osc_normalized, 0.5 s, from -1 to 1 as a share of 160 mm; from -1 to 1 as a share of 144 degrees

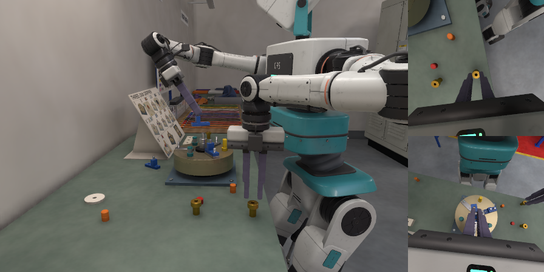R 403 -62 1043, -53 7 -84, 13 99 0, 7. L 303 264 883, 0 0 -100, -95 31 0, 21. Base. Camera 509 881 1192, -13 -96 -24, -99 14 -1

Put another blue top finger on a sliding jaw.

[-0.307, -0.143, -0.196, -0.002, 0.001, 0.244, 0.99, 0.004, 0.001, -0.038, -0.001, 0.000, 0.001, 0.67, 0.000, 0.000, 0.000]
